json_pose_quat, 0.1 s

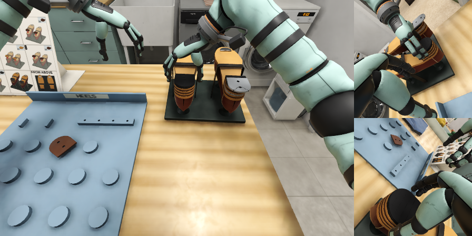R 626 -20 156, 0 0 -100, 6 100 0, 71, tips 13 -3 104, 17 81 105, 3 80 105. L 637 137 217, 0 0 -100, -24 97 0, 70, tips 13 2 105, 18 -81 105, 4 -81 105. Base. Head 0 29. Camera 257 0 399, 67 0 -74, 0 -100 0
{"right": {"position": [0.626, -0.020, 0.156], "rotation": [0.000, -0.030, -1.000, -0.002], "gripper": 0.071, "thumb": [0.013, -0.003, 0.104], "index": [0.017, 0.081, 0.105], "middle": [0.003, 0.080, 0.105]}, "left": {"position": [0.637, 0.137, 0.217], "rotation": [0.001, -0.122, 0.993, 0.000], "gripper": 0.070, "thumb": [0.013, 0.002, 0.105], "index": [0.018, -0.081, 0.105], "middle": [0.004, -0.081, 0.105]}, "base": [0.000, 0.000, 0.000], "head": [-0.001, 0.499]}

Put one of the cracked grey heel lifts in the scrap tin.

{"right": {"position": [0.626, -0.021, 0.159], "thumb": [0.012, -0.002, 0.104], "index": [0.017, 0.082, 0.105], "middle": [0.004, 0.081, 0.105]}}
